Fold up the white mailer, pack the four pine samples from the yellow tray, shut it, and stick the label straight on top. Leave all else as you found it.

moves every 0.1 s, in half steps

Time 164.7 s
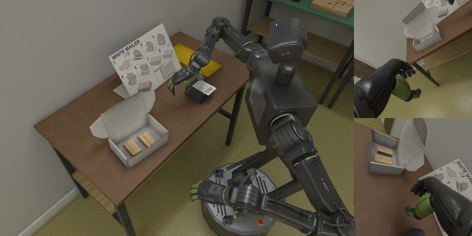C550 R501744503500600499400500493046t515516624i521577625m504578625r488578622l473580609e555697577 L524737359485598509585518450046t515484624i521423625m504423625r487422621l473421609e621711322

hold
hold
R501500503
hold
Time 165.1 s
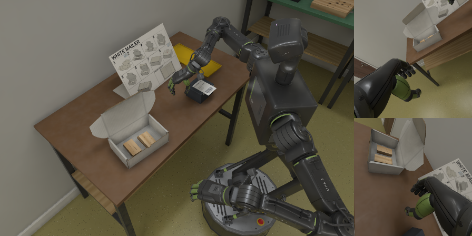C550 R501744503500600499400500493046t515516624i521577625m504578625r488578622l473580609e555697577 L525737359485598509585518450046t515484624i521423625m504423625r487422621l473421609e621711322

hold
B500501499
B501505495
R500498500 B503512487
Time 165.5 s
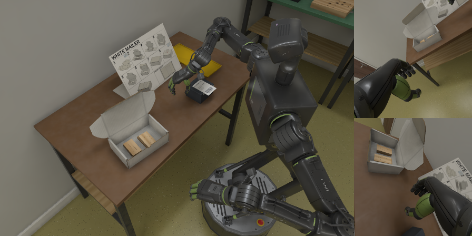C550 R502744504500600499400500494046t515516624i521577625m504578625r488578622l473580609e556697576 L524737360485598509584518449046t515484624i521423625m504423625r487422621l473421609e621711321

B504520479
B505527472
B507533466
B509539459
